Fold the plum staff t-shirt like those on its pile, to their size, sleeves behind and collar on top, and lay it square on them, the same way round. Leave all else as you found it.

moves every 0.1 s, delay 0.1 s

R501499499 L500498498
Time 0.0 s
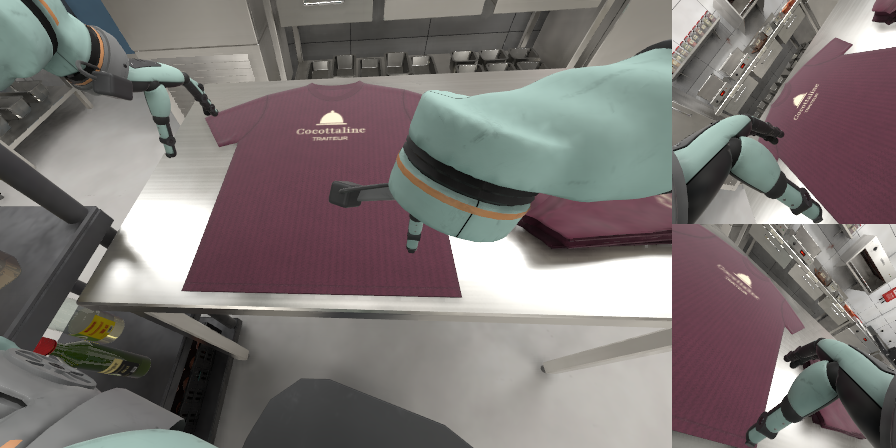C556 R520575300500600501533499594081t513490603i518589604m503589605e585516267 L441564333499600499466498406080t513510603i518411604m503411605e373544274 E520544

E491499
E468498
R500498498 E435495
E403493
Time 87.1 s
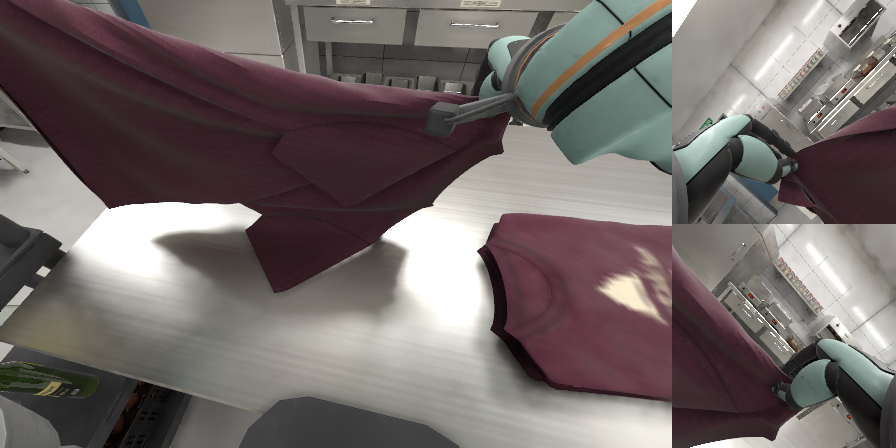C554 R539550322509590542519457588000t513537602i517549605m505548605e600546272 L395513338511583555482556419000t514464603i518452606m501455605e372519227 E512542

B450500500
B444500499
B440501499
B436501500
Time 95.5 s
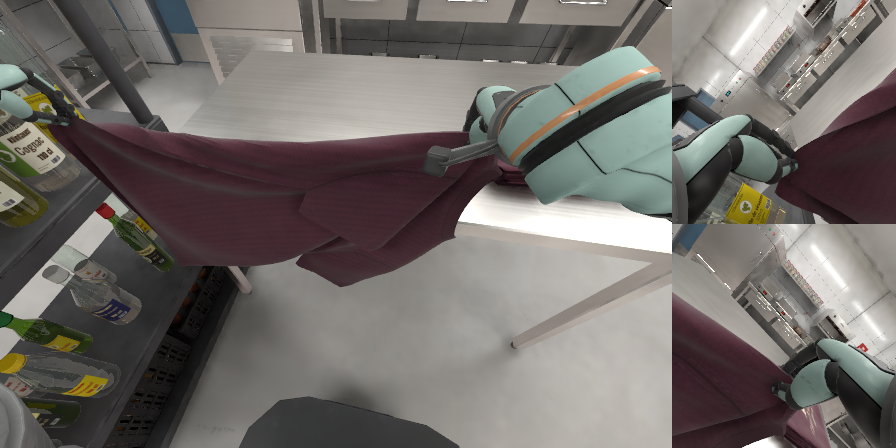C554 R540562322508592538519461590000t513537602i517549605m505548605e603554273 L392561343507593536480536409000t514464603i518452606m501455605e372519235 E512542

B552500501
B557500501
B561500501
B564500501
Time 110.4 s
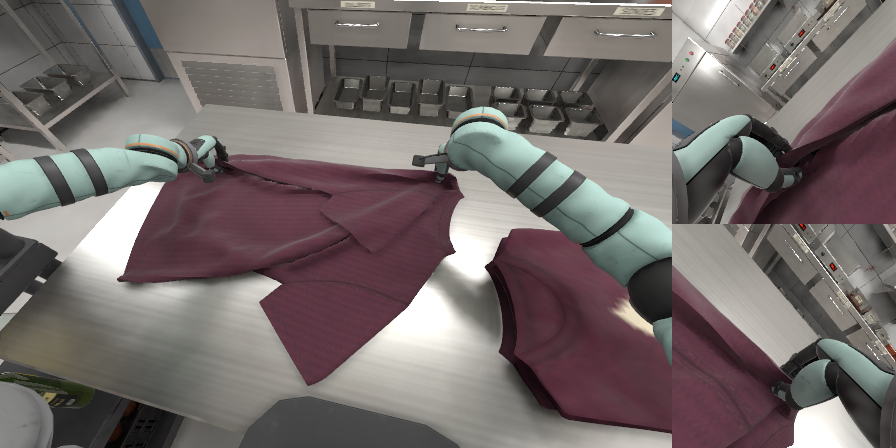C554 R551614357501600501522499598000t513537602i517549605m505548605e590577274 L425614374504596529486529405014t513474604i518448605m504447605e380553281 E512542

Lt500496500i500505500m500505500
Li500505500m500505500
Lt499496500i500505500m500506500
Lt499496500i500506499m500506499
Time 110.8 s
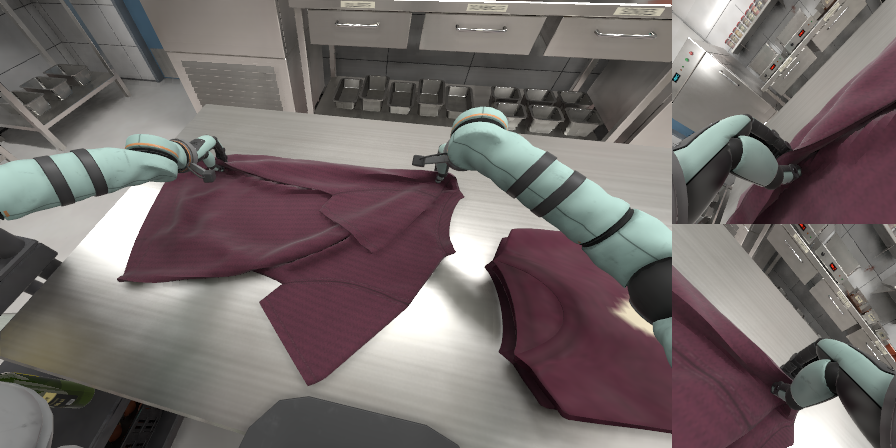C554 R551614357501600501522499598000t513537602i517549605m505548605e590577274 L425614374504596529486529405005t513471604i518453606m504453606e380553281 E512542

Lt500495500i500507499m500506499
Lt500493499m500506499
Lt500497499i500506498m500506499
Lt501488497i499506498m500504498
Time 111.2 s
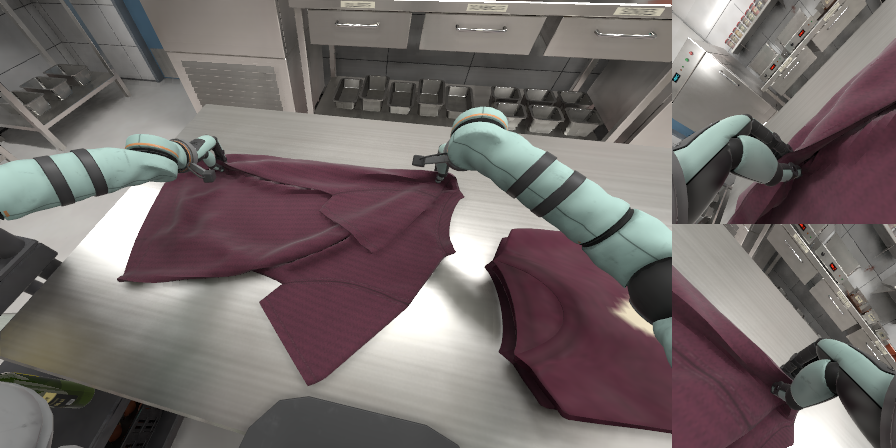C554 R551614357501600501522499598000t513537602i517549605m505548605e590577274 L425614374504596529486529405002t513471606i518457606m503457606e380553281 E512542

Lt501480493i498511496m501506496
Lt502475490i498514494m501507495
Lm501508495
L501493499
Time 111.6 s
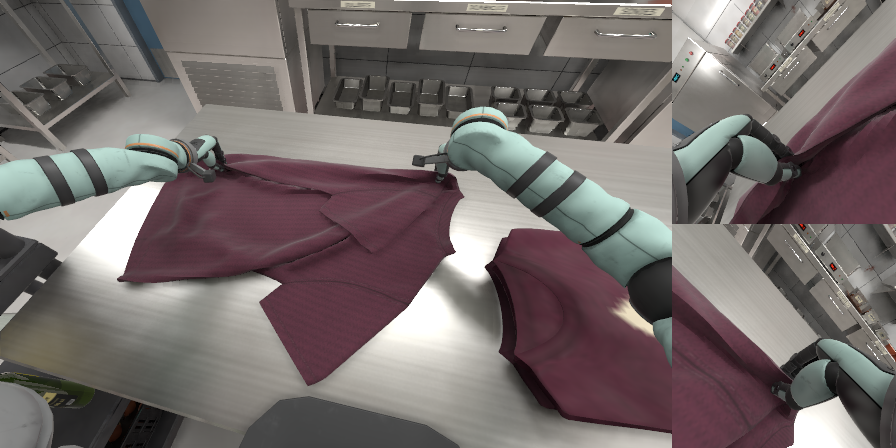C554 R551614357501600501522499598000t513537602i517549605m505548605e590577274 L425614374504596529486529405000t512471605i516458605m504458606e380553281 E512542

L501487498i501514494
L500484498501501500500e500490500
L500481499
L501479498t503475490
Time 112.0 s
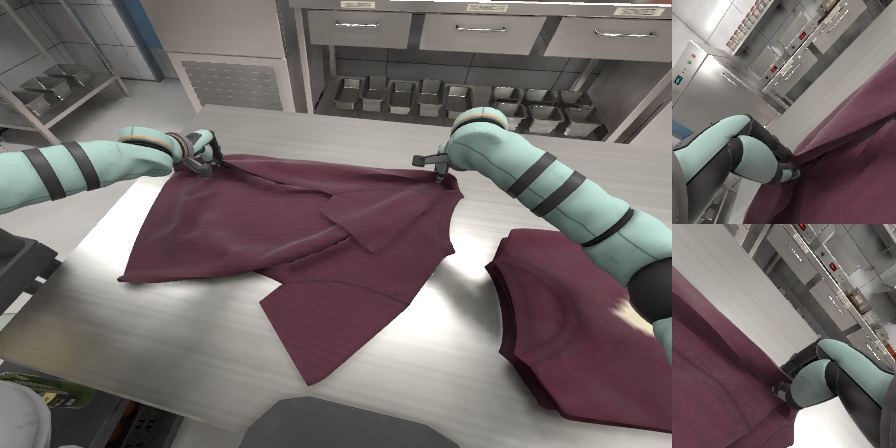C554 R551614357501600501522499598000t513537602i517549605m505548605e590577274 L425610374504595530486530406000t512471605i516458605m504458606e379550280 E512542

L502478498500501500500
L502477499501502500500
L503477499502502500500
L503476499502502500500
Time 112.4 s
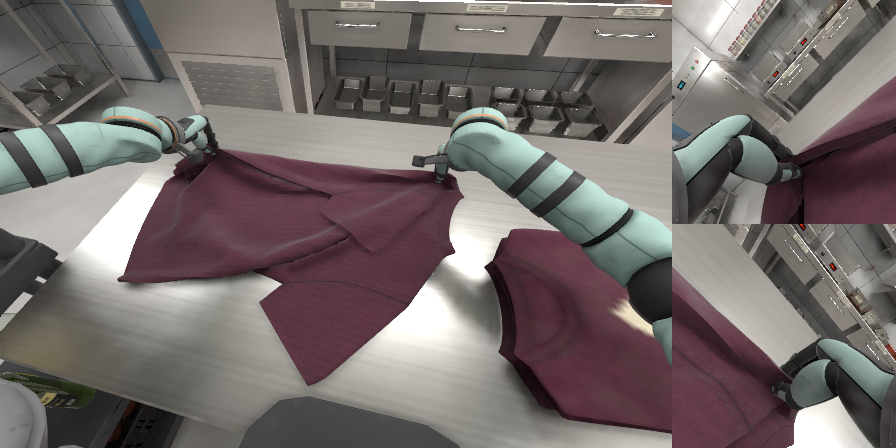C554 R551614357501600501522499598000t513537602i517549605m505548605e590577274 L426601374505595531484531406000t512471606i516458605m504458606e379545279 E512542

L503475499502502500500
L503476498502502500500
L503478498502502500500
L504479499502502499500
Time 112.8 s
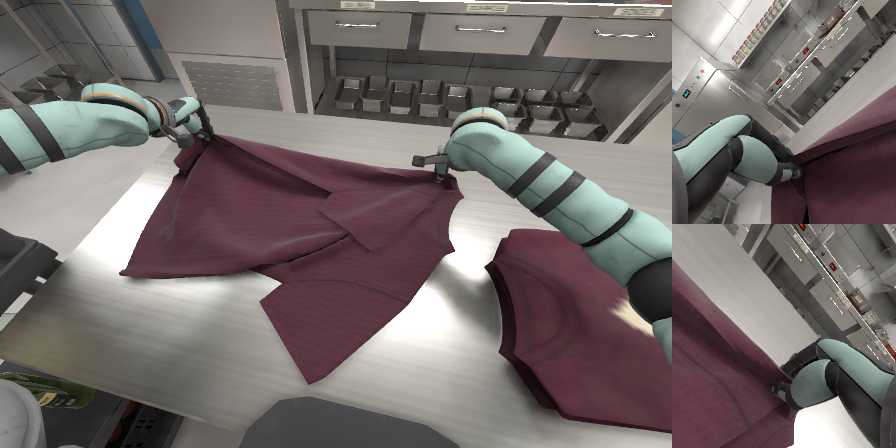C554 R551614357501600501522499598000t513537602i517549605m505548605e590577274 L427591374506594533481534408000t512471606i516458605m504458606e378541277 E512542

L503480499502502499500
L503482499
L503485498501501500500
L503490498501501500500
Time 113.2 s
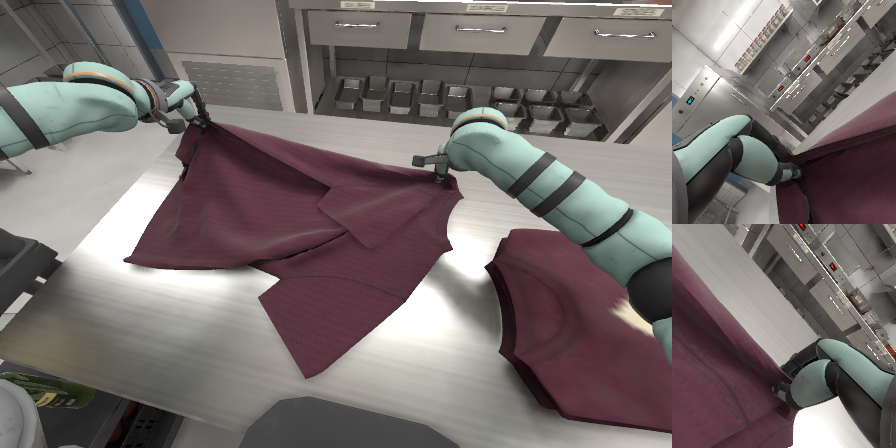C554 R551614357501600501522499598000t513537602i517549605m505548605e590577274 L428583374507593535479536409000t512471606i516458605m504458606e378538276 E512542

hold
hold
hold
hold
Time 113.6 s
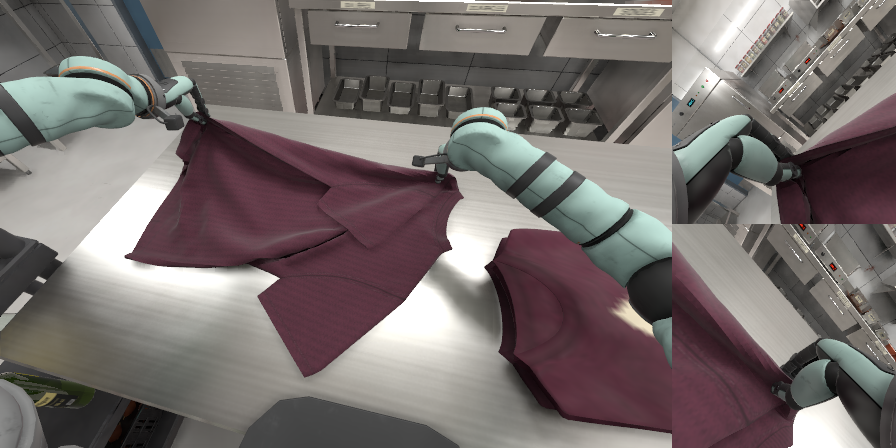C554 R551614357501600501522499598000t513537602i517549605m505548605e590577274 L429582374508593536479536409000t512471606i516458605m504458606e378538276 E512542

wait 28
R500491497501500500500 L500490496501500500500
R500484495503500500500 L499483493
R499481494504500500500 L499479490501500500500
R499481494503500499500 L499477490501500500500
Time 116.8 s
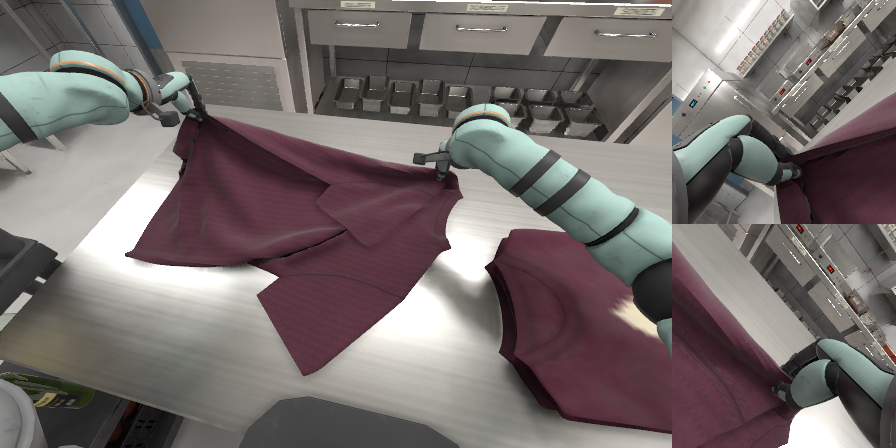C554 R551611356501600503522497598000t513537602i517549605m505548605e592576273 L428579373508593536479537410000t512471606i516458605m504458606e377536274 E512542

R499479493503500499500 L498475490502500500500
R499477492504500499500 L498473490
R499475491505500499500 L498472488501500499500
R499473490505500499500 L497470488502500499500
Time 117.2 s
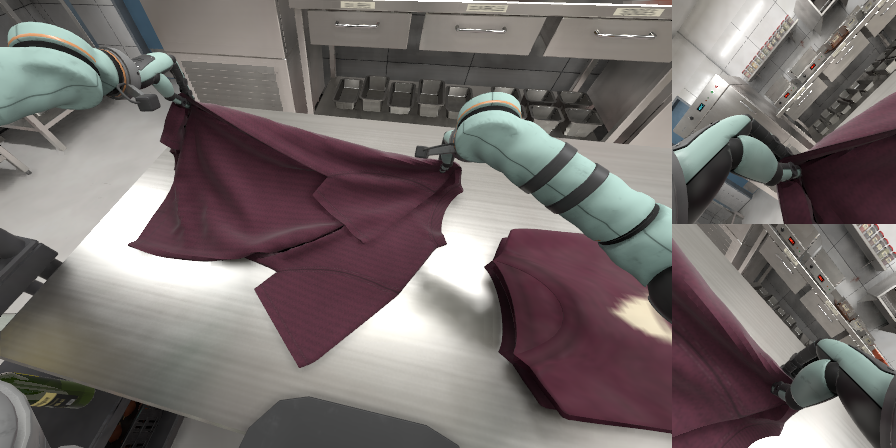C554 R550602354502600508521491597000t513537602i517549605m505548605e594574273 L427568369508592538479539410000t512471606i516458605m504458606e375532270 E512542

R498471489505500499500 L497469487502500500500
R498471488505500499500 L497469487502500500500
R497470488505500499500 L497469487503500500500
R497469488505500499500e504487501 L497468486503500499500
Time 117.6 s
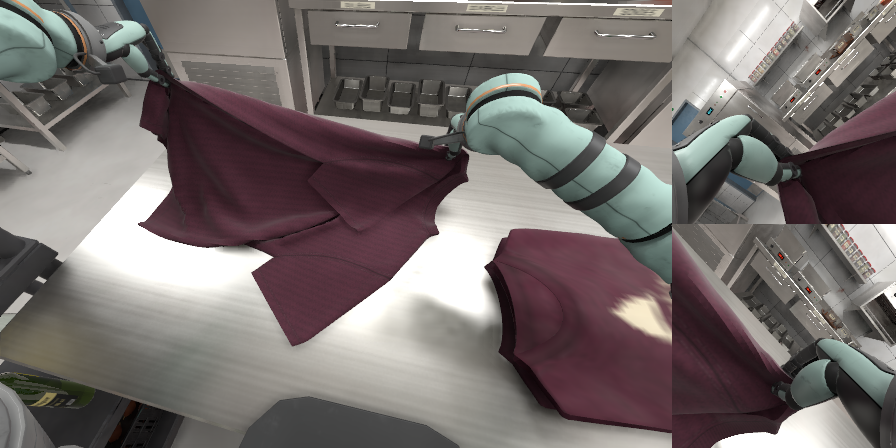C554 R549590350504599517521483596000t513537602i517549605m505548605e597571272 L426556364509591541479542412000t512471606i516458605m504458606e374528264 E512542

R497469486506500499500e505486501 L496469486503500499500
R497468485506501499500 L496469486503500499500
R497468485506500499500 L496469486503500500500
R497468484506500498500 L496469487503500500500
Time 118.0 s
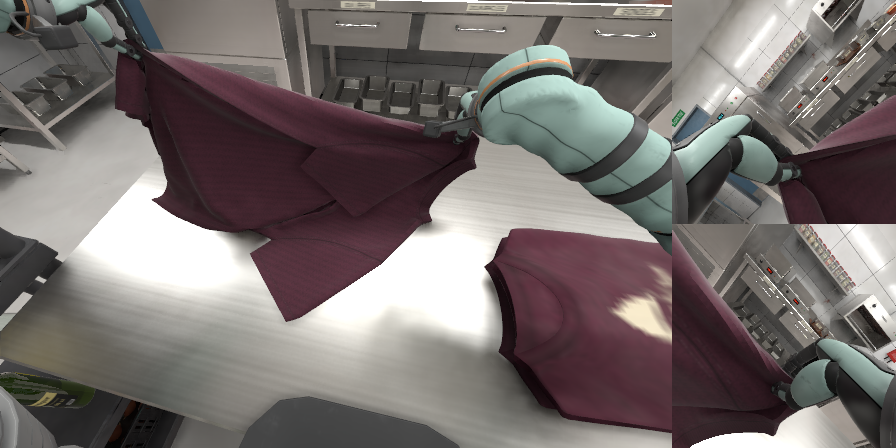C554 R547576345505597526521474594000t513537602i517549605m505548605e599565272 L424542359510589545480546414000t512471606i516458605m504458606e373524257 E512542

R498469484506500498500 L496470487503500499500
R498469484506500499500 L496471487503500499500
R497469484506500499500 L496472486504501499500
R497470484506500498500 L496473486504500499500
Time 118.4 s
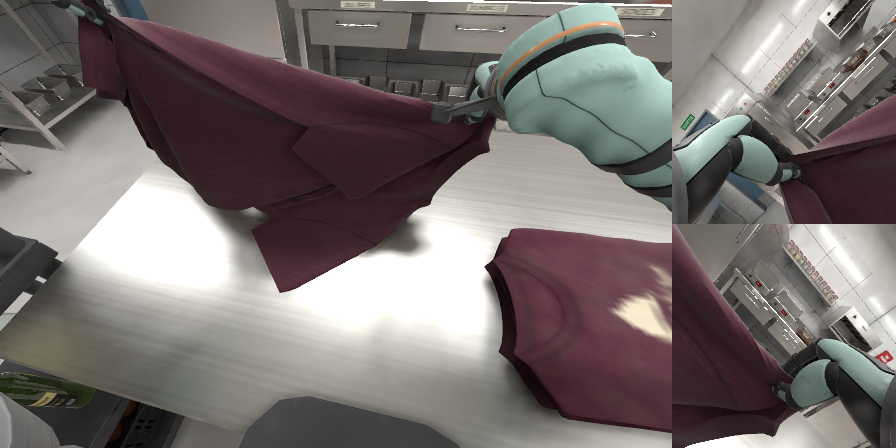C554 R546563339507593535520464591000t513537602i517549605m505548605e601559272 L422530354511586549481550416000t512471606i516458605m504458606e372522252 E512542

R497472484505501498500 L495474487503500500500
R496473484505501499500 L495475488503500500500
R496474485505500499500 L497478489503500499500
R498475485505500499500 L498479489503500499500
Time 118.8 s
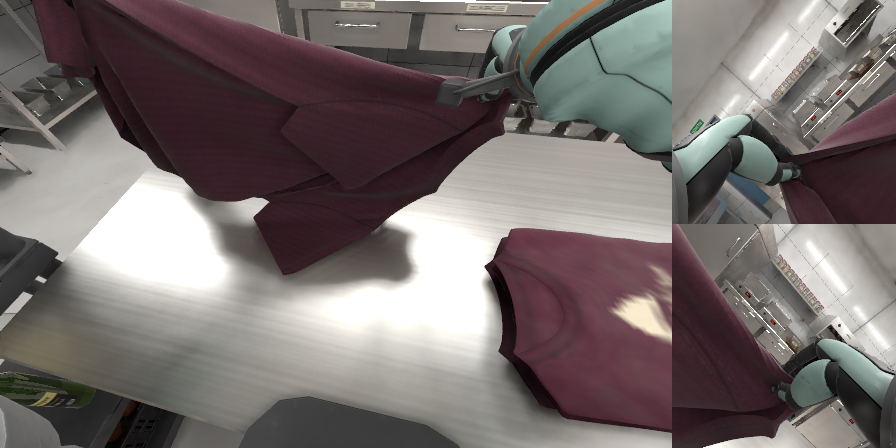C554 R544552333510590542520457588000t513537602i517549605m505548605e601551273 L420520349511584553481554418000t512471606i516458605m504458606e372521248 E512542

R498477486505500499500 L498481490503500500500e498502498
R497478486504500499500 L498482491503500500500e498503499
R497480488504500499500 L499484492503500499500
R498484490504500499500 L498487493503500499500
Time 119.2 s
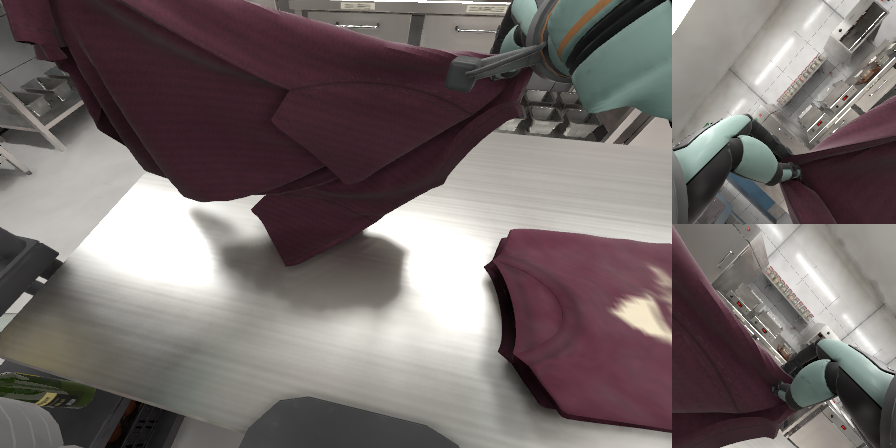C554 R542541327511586550519449584000t513537602i517549605m505548605e601544273 L418511345512581557481559421000t512471606i516459605m504458606e371522246 E512542

R500490493 L499491495
hold
hold
hold
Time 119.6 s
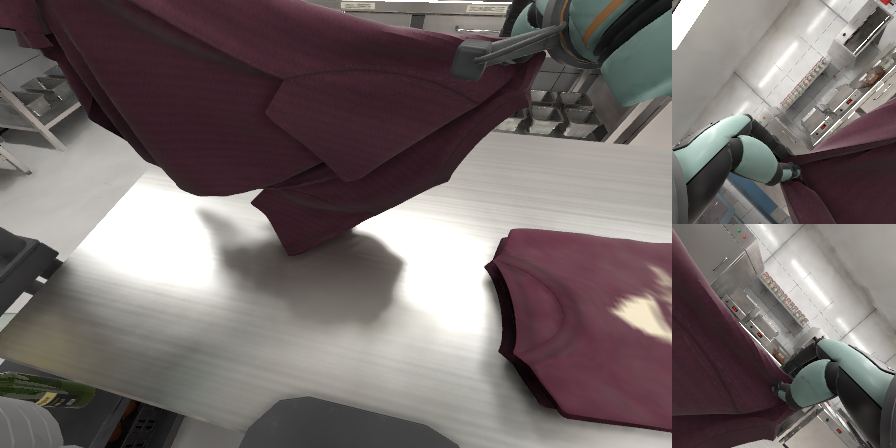C554 R542536325512584553519446582000t513537602i517549605m505548605e601540273 L418508344513579559482561423000t512471606i516459605m504458606e371521245 E512542

hold
hold
E506495
E527477
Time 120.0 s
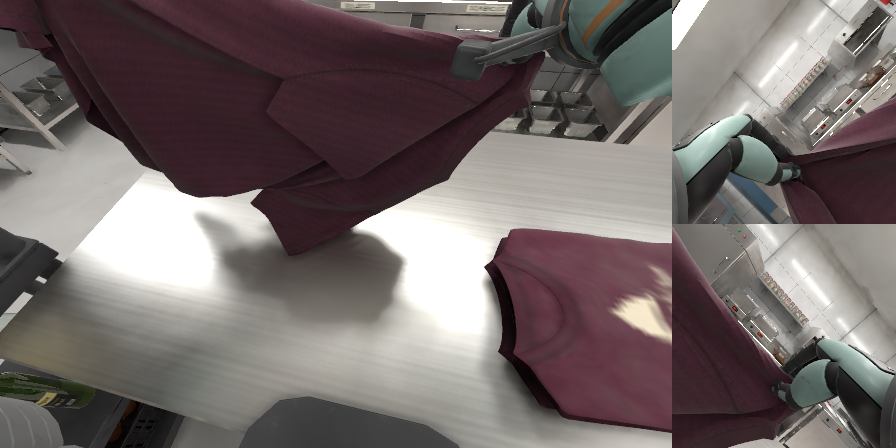C554 R542537325512584552519446582000t513537602i517549605m505548605e601540273 L418508344513579559482561423000t512471606i516459605m504458606e371521244 E512542

E557452
E582430
E589424
E573438
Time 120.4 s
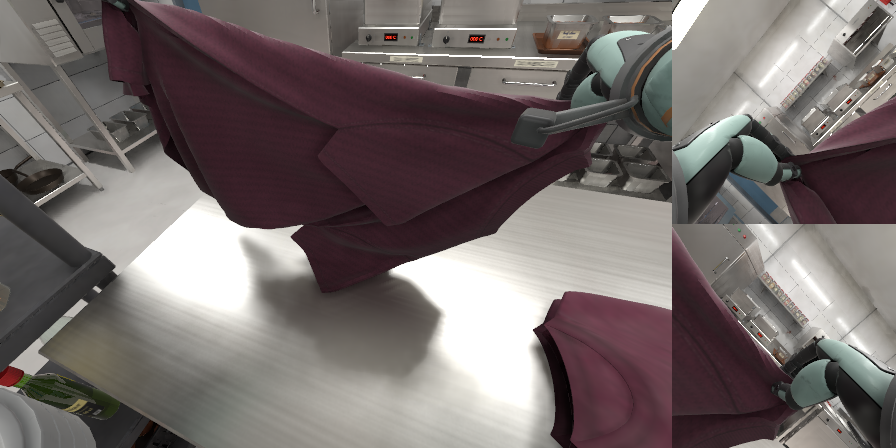C544 R560541313522584549534446577000t513537602i517549605m505548605e608544251 L442512356524579556467561428000t512471606i516459605m504458606e377525267 E523533

hold
hold
hold
hold
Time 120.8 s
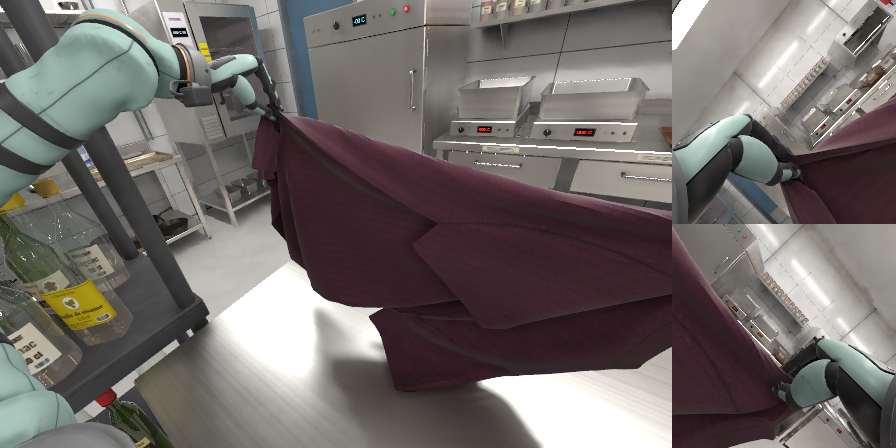C530 R578546294533584543552446566000t513537602i517549605m505548605e610550222 L474518364537579548451561438000t512471606i516459605m504458606e390531294 E537520

hold
hold
hold
hold
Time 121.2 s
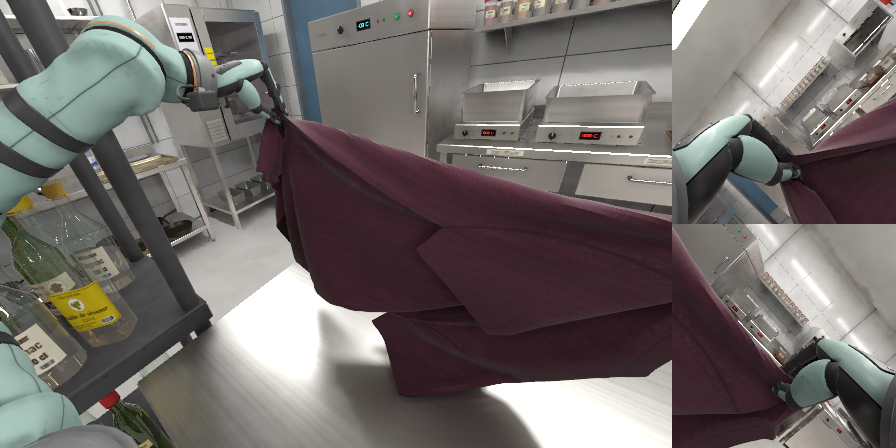C530 R579546294533584542552446566000t513537602i517549605m505548605e610550222 L475518365537579548450561438000t512471606i517459605m504458606e390531295 E538520

hold
Lt502480493i500511496m500507497
Lt502483495i500509497m500506498
Lt501485496i500507498m500505498
Lt501486496i500506498
Lt501487497
Lt500488497i499506498m500504498
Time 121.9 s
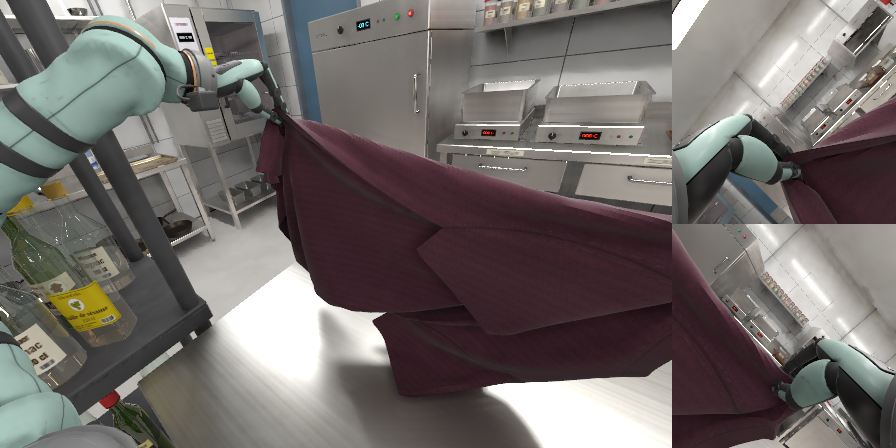C530 R579546294533584542552446566000t513537602i517549605m505548605e610550222 L475518365537579548450561438000t513471606i518458606m504458606e390531295 E538520

Lt500489497
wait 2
Li500505498
Lt500490497
hold
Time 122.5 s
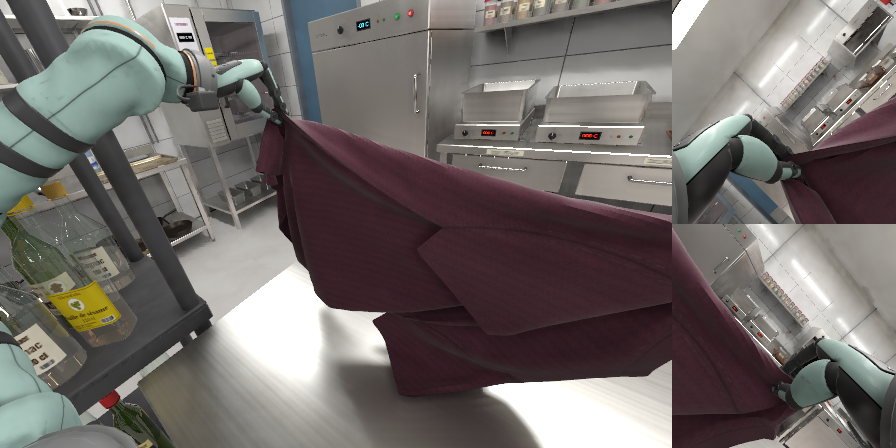C530 R579546294533584542552446566000t513537602i517549605m505548605e610550222 L475518365537579548450561438000t513471606i518458605m503458606e390531295 E538520

hold
hold
R500542498 L501546499
R501580498e505562491 L502588499e486500474
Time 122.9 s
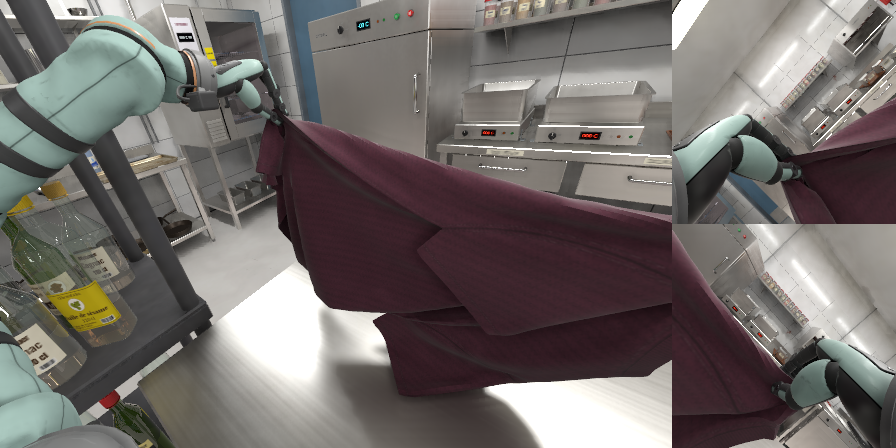C530 R579549294533584543552446566000t513537602i517549605m505548605e610550222 L475521365537579548451561438000t513472606i518459605m503459606e390531295 E538520

R500528497 L503531498
R499444498 L503438500500500501500
R497422497 L501414499500500501500
R498492495 L500491495
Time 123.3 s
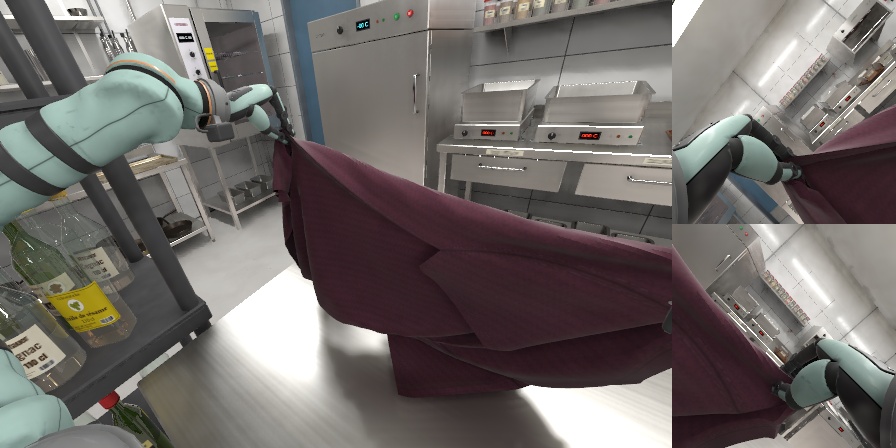C530 R579549294533584543552446566000t513537602i517549605m505548605e610556221 L476521366537579548450561438000t513472606i518460605m503459606e389531293 E538520

R501569495e506554491 L501574496e485500473
R502567495 L502571494
R503488499 L503485494
R502420502 L501412496
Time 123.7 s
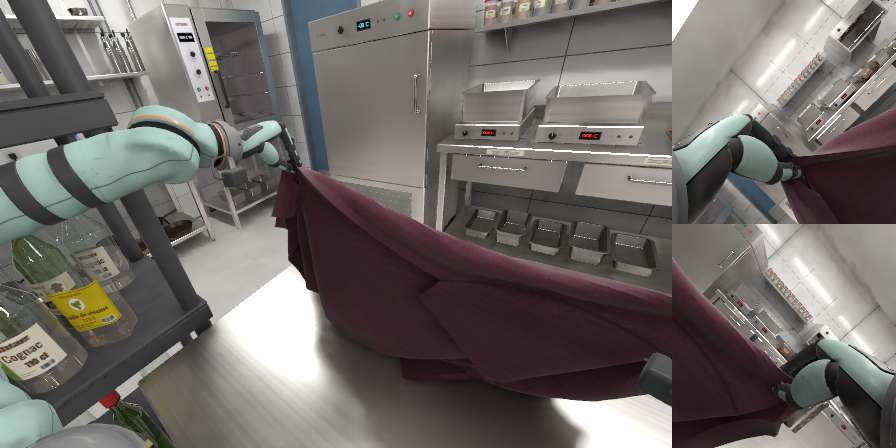C530 R579565293533584542552446566000t513537602i517549605m505548605e611565219 L477537365536579549450561438000t513472606i518460605m503459606e387531289 E538520

R499426500 L498422495
R497479498 L497481497
R499511498 L499513500
L501510499
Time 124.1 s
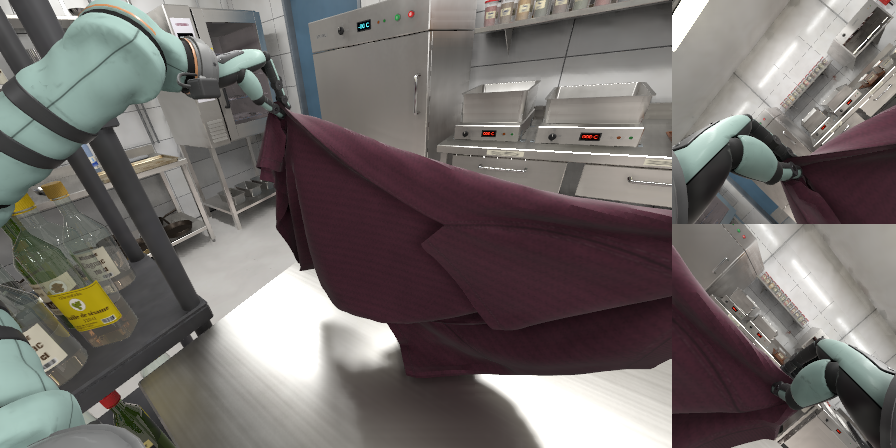C530 R579545294533584542552446566000t513537602i517549605m505548605e610549222 L477516364537580548450560438000t513472606i518460605m503459606e392530297 E538520

R501501498
hold
hold
hold
